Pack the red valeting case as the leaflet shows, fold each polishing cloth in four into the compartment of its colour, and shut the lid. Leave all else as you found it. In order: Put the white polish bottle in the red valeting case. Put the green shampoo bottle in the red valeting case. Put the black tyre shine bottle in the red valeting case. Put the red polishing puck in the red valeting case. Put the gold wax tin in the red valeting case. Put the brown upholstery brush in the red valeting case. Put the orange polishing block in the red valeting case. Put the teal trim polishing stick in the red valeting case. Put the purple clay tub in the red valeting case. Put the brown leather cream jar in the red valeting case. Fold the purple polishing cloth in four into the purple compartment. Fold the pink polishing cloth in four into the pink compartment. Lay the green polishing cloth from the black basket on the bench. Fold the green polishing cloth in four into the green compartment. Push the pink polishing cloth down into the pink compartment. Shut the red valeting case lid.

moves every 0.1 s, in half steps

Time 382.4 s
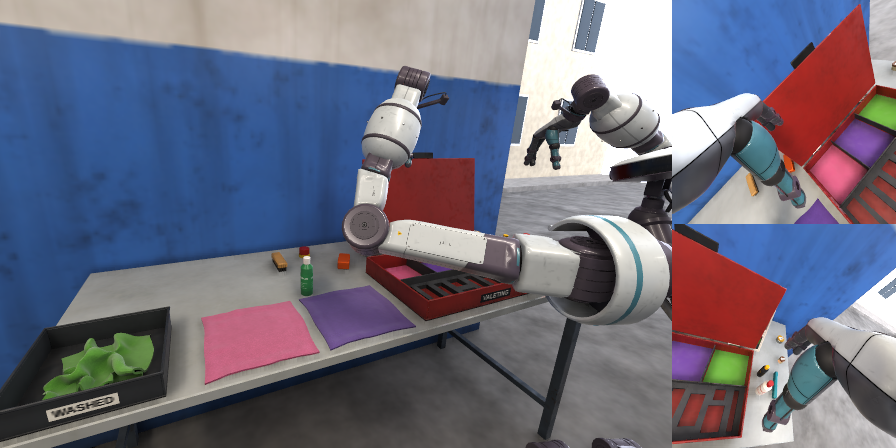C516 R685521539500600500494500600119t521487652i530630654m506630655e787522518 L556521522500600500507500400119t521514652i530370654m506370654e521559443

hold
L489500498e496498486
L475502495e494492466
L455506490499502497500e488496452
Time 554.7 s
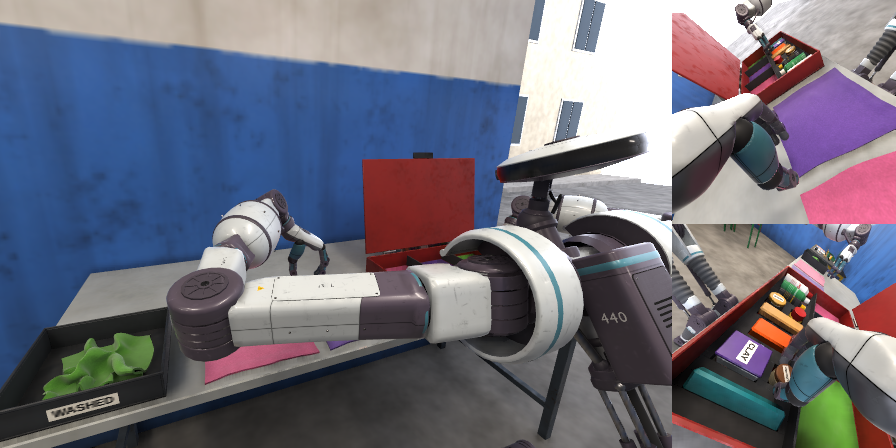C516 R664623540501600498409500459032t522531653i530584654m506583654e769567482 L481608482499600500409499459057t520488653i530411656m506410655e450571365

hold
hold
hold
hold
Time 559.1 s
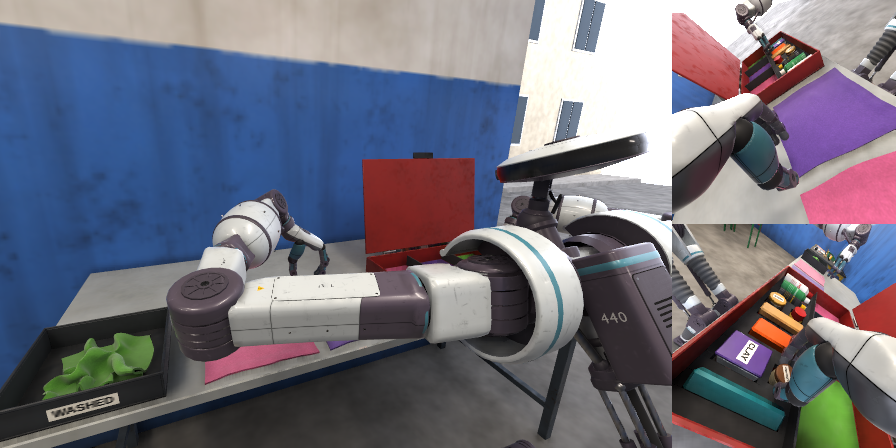C516 R664623540501600498409500459032t522531653i530584654m506583654e769567482 L481608481499600500409499459057t520488653i530411656m506410655e450571365

hold
hold
hold
Rt500512498m500497500
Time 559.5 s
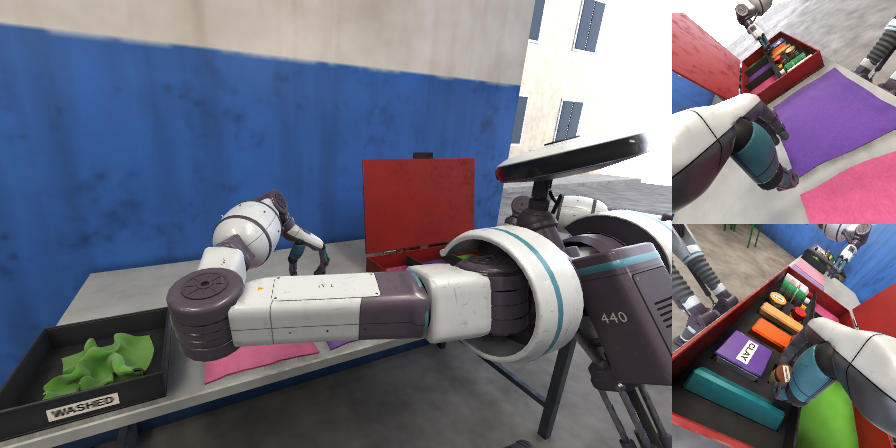C516 R664623540501600498409500459032t522531653i530584654m506583654e769567482 L481608481499600500409499459057t520488653i530411656m506410655e450571365

hold
hold
hold
hold
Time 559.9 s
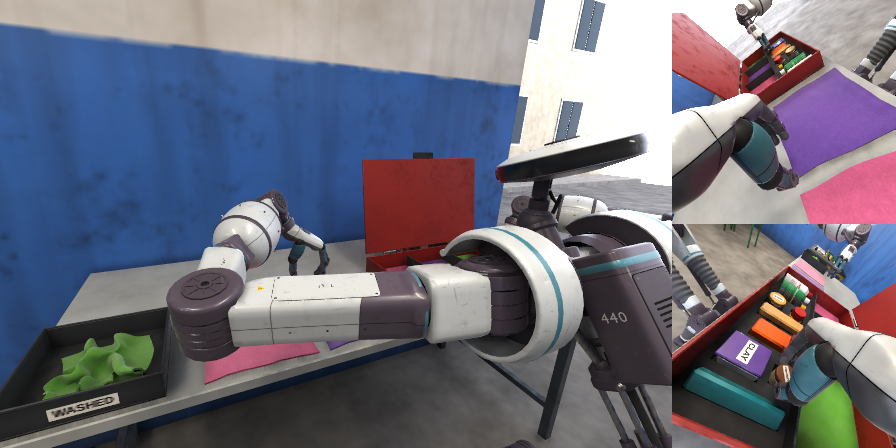C516 R664623540501600498409500459032t521532653i530584654m506583655e769567482 L481608481499600500409499459057t520488653i530411656m506410655e450571365

hold
hold
hold
hold
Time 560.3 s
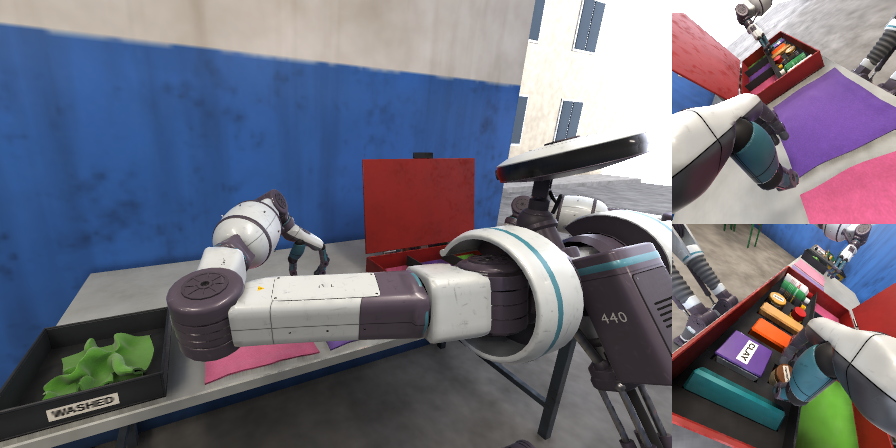C516 R664623540501600498409500459032t521532653i530584654m506583655e769567482 L481608481499600500409499459057t520488653i530411656m506410655e450571365

hold
hold
hold
hold
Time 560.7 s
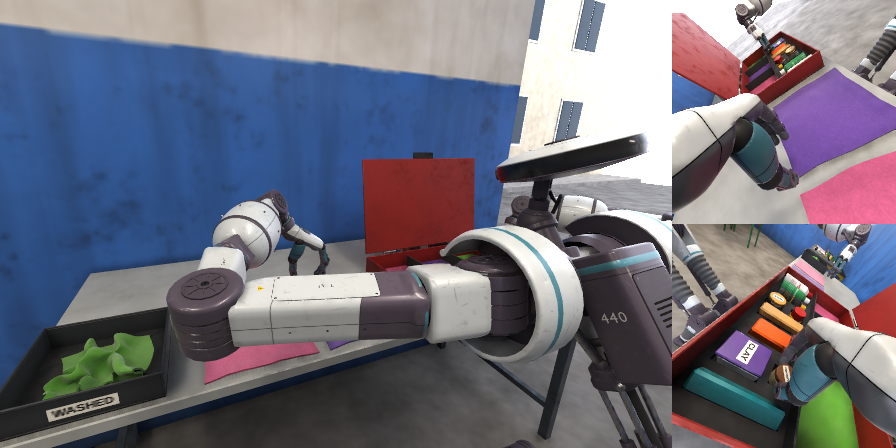C516 R664623540501600498409500459032t521532653i530584654m506583655e769567482 L481608481499600500409499459057t520488653i530411656m506410655e450571365

hold
hold
Rt501511498i500494499m500497499
Rt500505499i500497499m500499499
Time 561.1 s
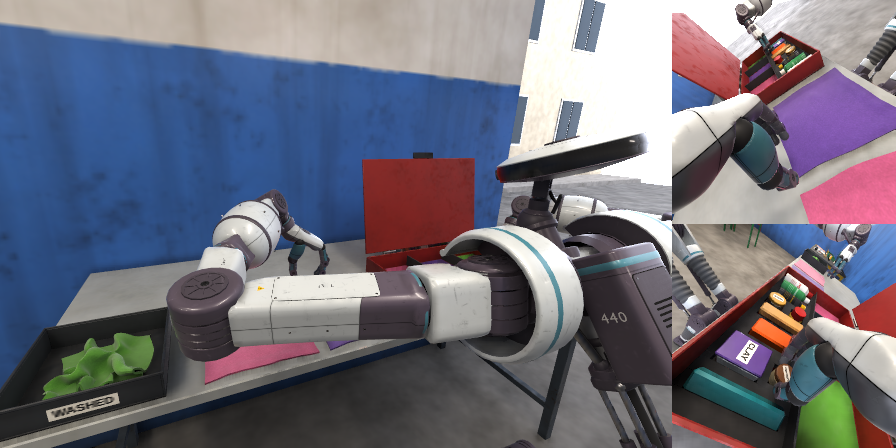C516 R664623540501600498409500459032t521532653i530584654m505583655e769567482 L481608481499600500409499459057t520488653i530411656m506410655e450571365

Rt500499500i499500500m500501500
Ri500501500
Rt500499500m500501500
Rt500499500i500501500m500501500
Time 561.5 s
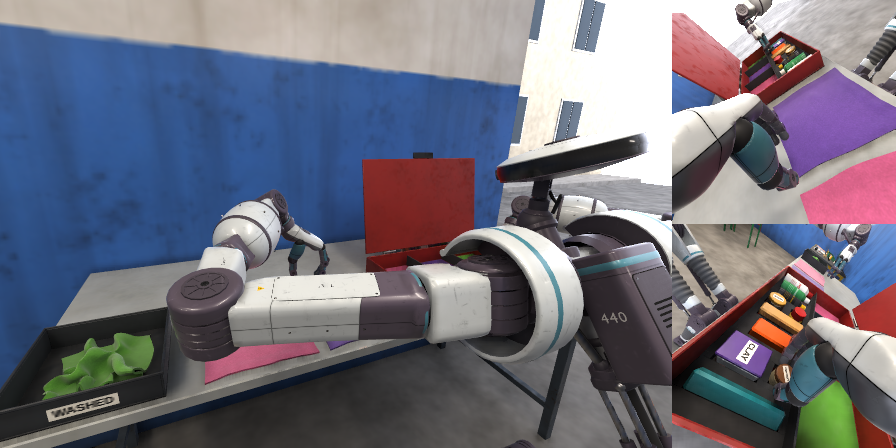C516 R664623540501600498409500459035t521530654i530586654m505585655e769567482 L481608481499600500409499459057t520488653i530411656m506410655e450571365

Rt500498500i500502500m500502500
Rt500494500i500506500m500506500
hold
Rt500497500
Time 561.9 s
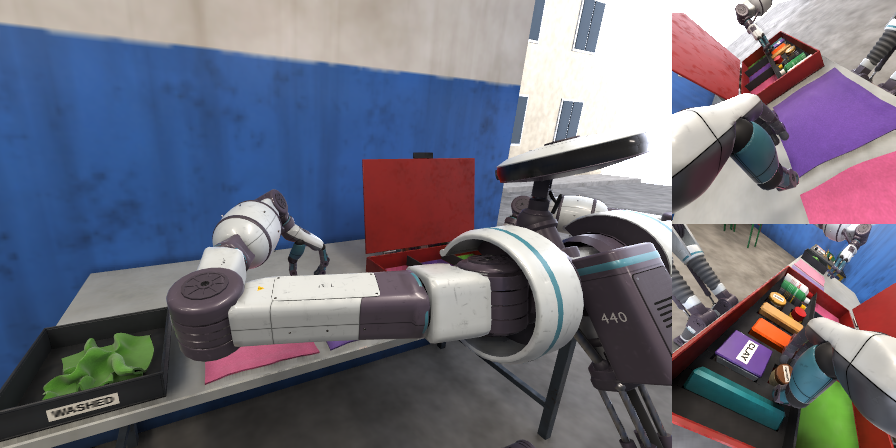C516 R664623540501600498409500459044t521525654i530591654m505590655e769567482 L481608481499600500409499459057t520488653i530411656m506410655e450571365

Ri499500500
Ri500499500
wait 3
R500490500
R500478500
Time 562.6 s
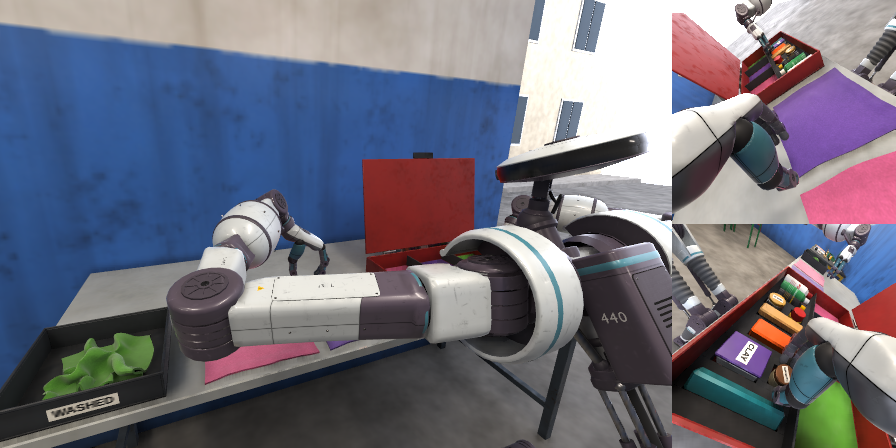C516 R664621540501600498409500459046t521525654i530591654m505591655e769567482 L481608482499600500409499459057t520488653i530411656m506410655e450571365

R500468500
R500464500
R500468500
R500474500
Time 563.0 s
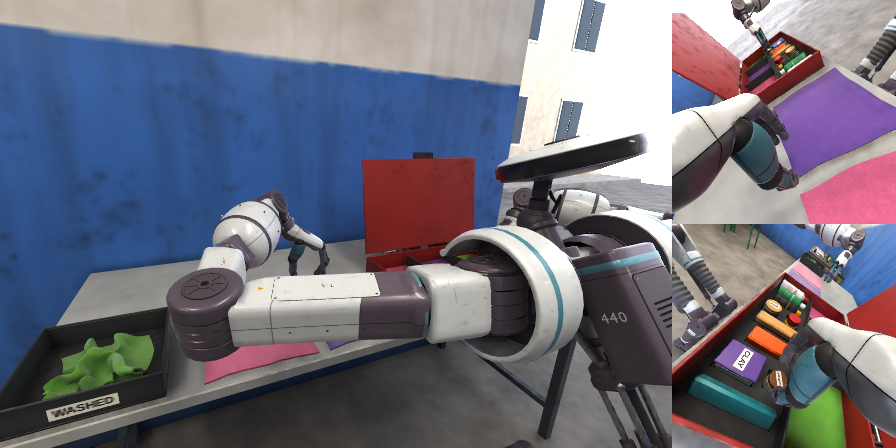C516 R664614540501600499409500459046t521525654i530591654m505591655e769566482 L481608481499600500409499459057t520488653i530411656m506410655e450571365

R500486500
hold
hold
R503500499t500499500i500501500m500501500
R505500496501500503500t500495500i500505500m500505500
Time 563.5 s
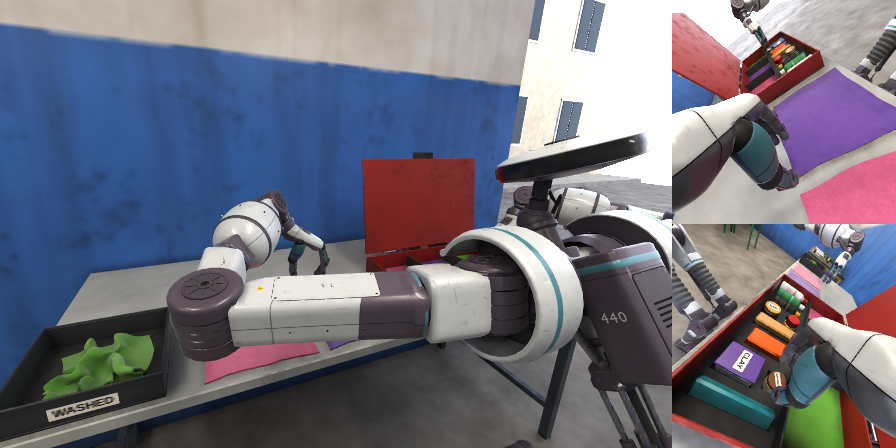C516 R664613540501600498409500459046t521525654i530591655m505591655e769566482 L481608482499600500409499459057t520488653i530411656m506410655e450571365

R507498492499500506500t500492500i500508500m500508500
R509498492498500508500t500489500i500511500m500510500
R510500490496500507500t501489500i500511500m500511500
R513500489496500507500t501488500i500511500m501511500
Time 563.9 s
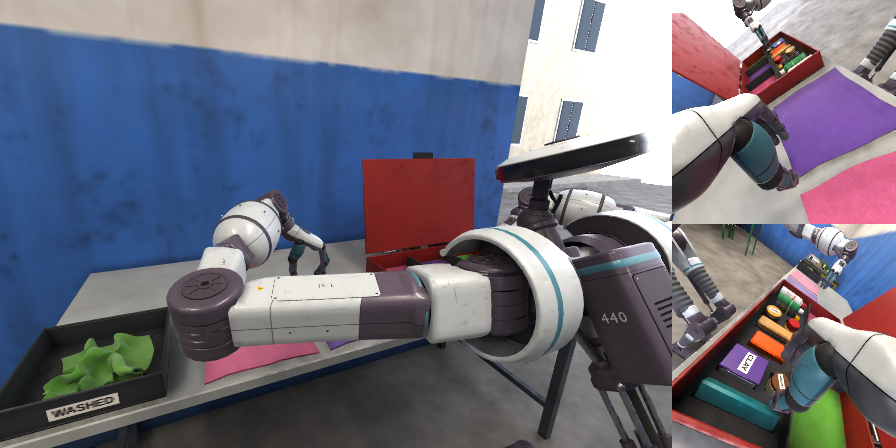C516 R666613538496600497409495459070t521513654i530604655m505604655e771566479 L481608481499600500409499459057t520488653i530411656m506410655e450571365

R513500489498500508500t500488500i500511500m501512500
R512500491498500508500t500488500i500511500m500511500
R510500490497500510500t500489500i500511500m500511500
R510500490497500510500t500489500i500509500m500511500
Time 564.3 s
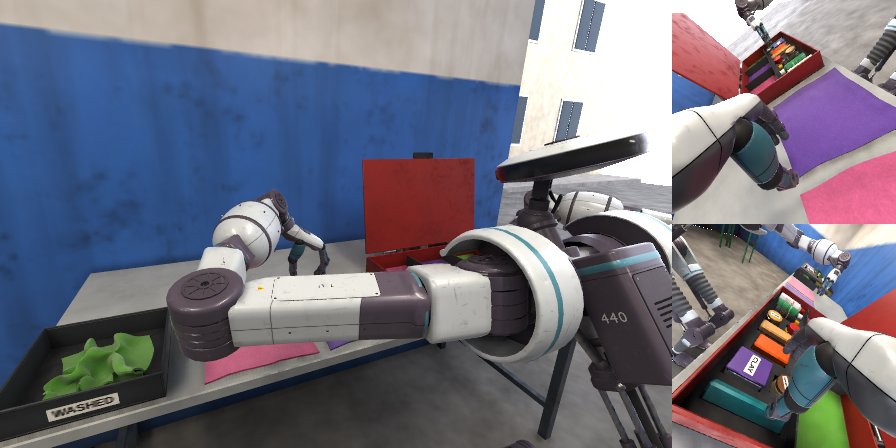C516 R668613535489599495409488459099t521498654i530618655m506617655e773566474 L481608481499600500409499459057t520488653i530411656m506410655e450571365

R510500490495500509500t500489499i500511500m500511500
R512502491496500507500t500490498m500511500
R512508491498500508500i500505499
R512514491499500506500i500503499
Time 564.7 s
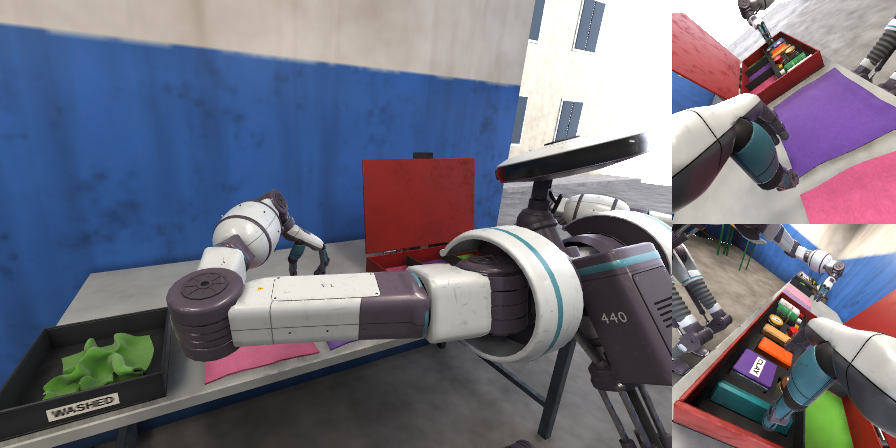C516 R670614533483598493410482460119t521487652i530625655m506630655e775566470 L481608482499600500409499459057t520488653i530411656m506410655e450571365

R510516494498500503500
R506514497498500503500
R504510498
R504508498
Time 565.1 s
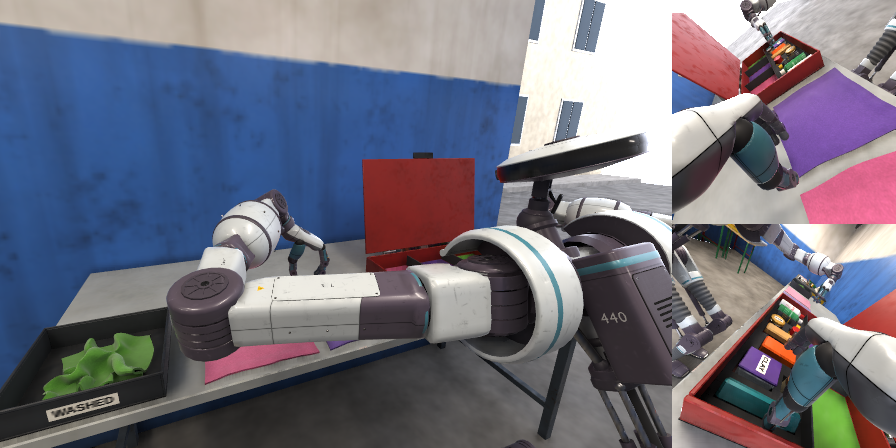C516 R672616533482598492411480460119t521486652i530629654m506630655e776566468 L481608482499600500409499459057t520488653i530411656m506410655e450571365

hold
R500502500
hold
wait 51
R500504500499500502500
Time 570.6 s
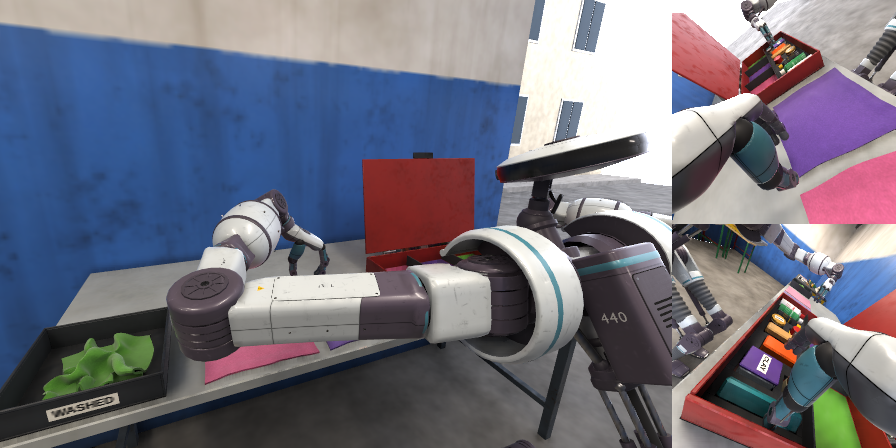C516 R672617532481598492411480460119t521486652i530629654m506630655e776566468 L481608481499600500409499459057t520488653i530411656m506410655e450571365

R501510503
R501512503
R500510500
R498510499
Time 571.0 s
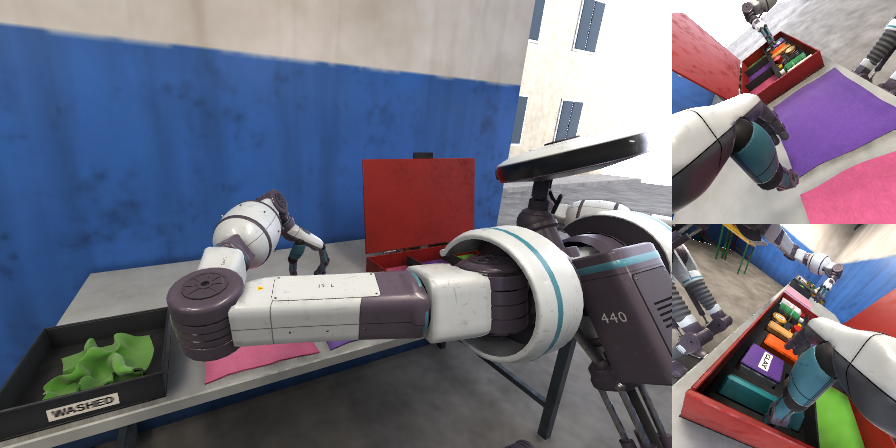C516 R672619533481598491411479460119t521486652i530629654m506630655e776566468 L481608482499600500409499459057t520488653i530411656m506410655e450571365

R498508499
R500506500
R500504500
R500504500
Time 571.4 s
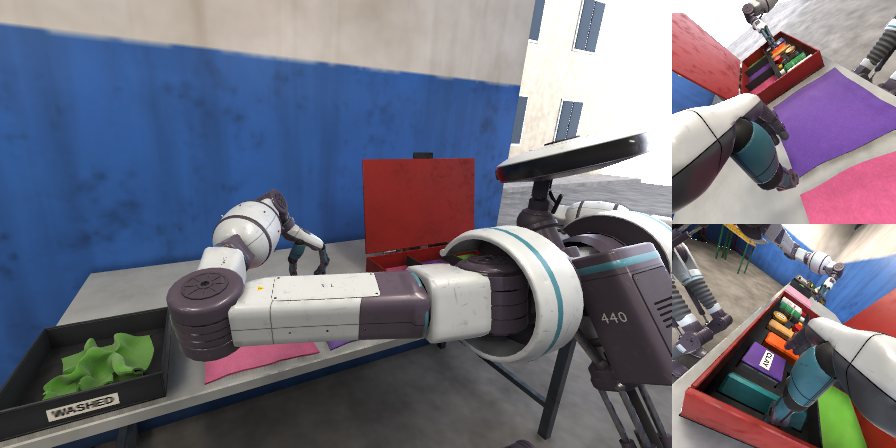C516 R672620533481598491411479460119t521486652i530629654m506630655e776566468 L481608482499600500409499459057t520488653i530411656m506410655e450571365

R500504500
R498504499
hold
R498502499
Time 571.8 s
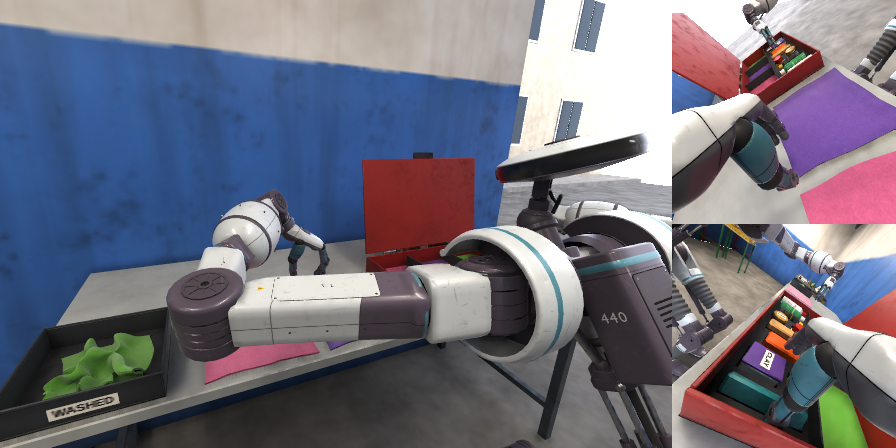C516 R671621532481598492411480460119t521486652i530629654m506630655e776566468 L481608481499600500409499459057t520488653i530411656m506410655e450571365

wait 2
R498502499
hold
Rt501501501
hold
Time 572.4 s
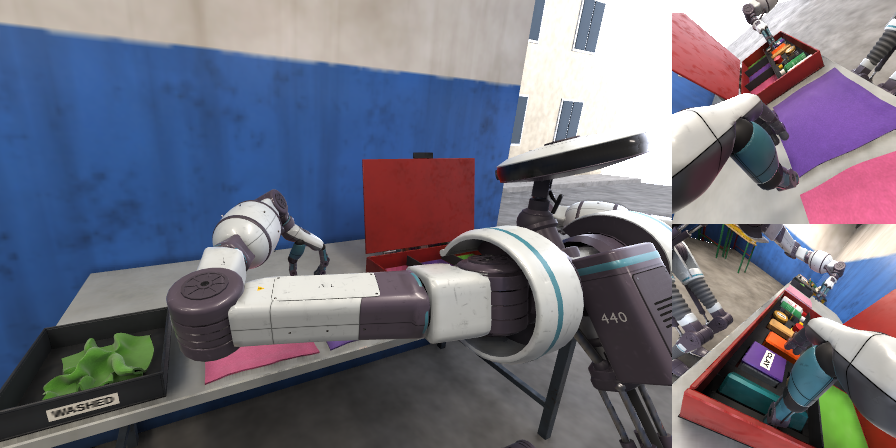C516 R671621532481598492411480460119t521485651i530629654m506630655e776566468 L481608481499600500409499459057t520488653i530411656m506410655e450571365

Rt501502501
hold
hold
hold
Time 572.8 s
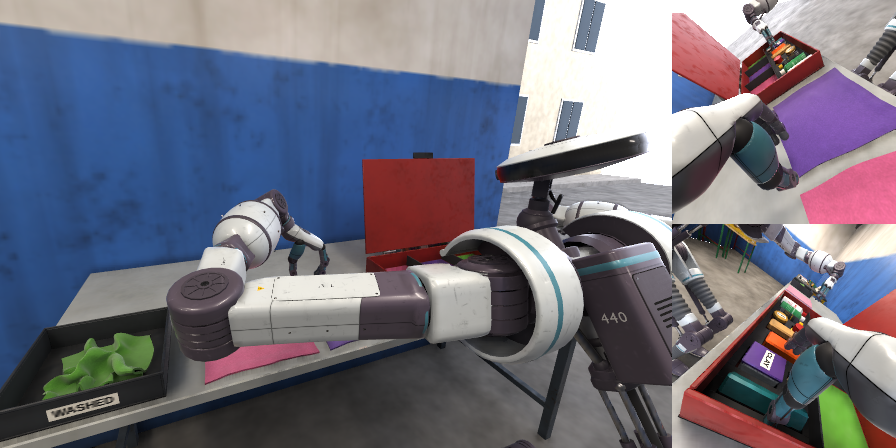C516 R671621532481598492411480460119t521486652i530629654m506630655e776566468 L481608481499600500409499459057t520488653i530411656m506410655e450571365

hold
Rt501502501
hold
hold
hold
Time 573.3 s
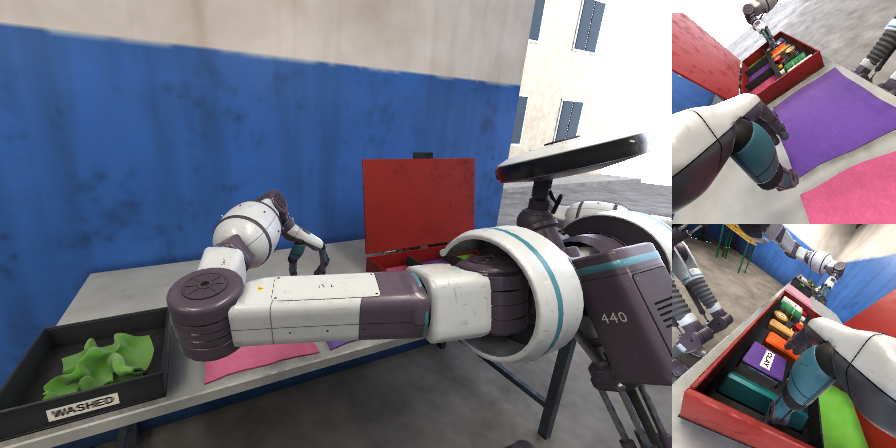C516 R671621532481598492411480460119t521486652i530629654m506630655e776566468 L481608481499600500409499459057t520488653i530411656m506410655e450571365

hold
Rt502502501
hold
hold
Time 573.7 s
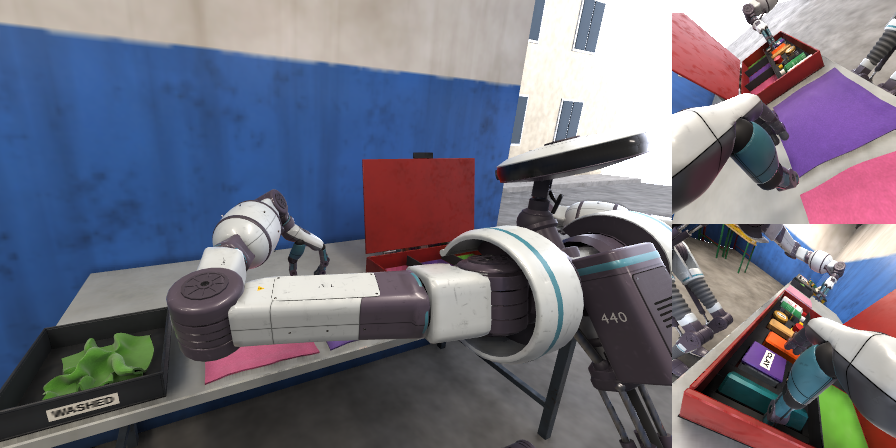C516 R671621532481598492411480460119t522486652i530629654m506630655e776566468 L481608481499600500409499459057t520488653i530411656m506410655e450571365

R500500500499502502500
hold
hold
hold
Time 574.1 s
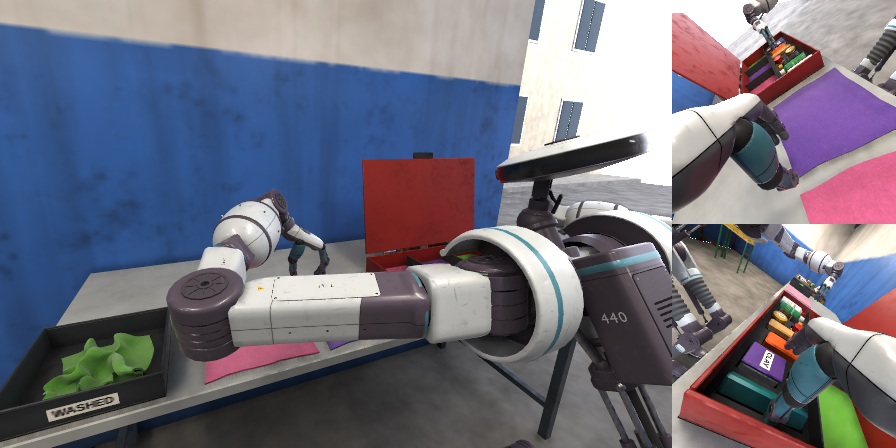C516 R671621532481598492411479460119t522487652i530629654m506630655e776566468 L481608481499600500409499459057t520488653i530411656m506410655e450571365

hold
Rt500501501
hold
hold
hold
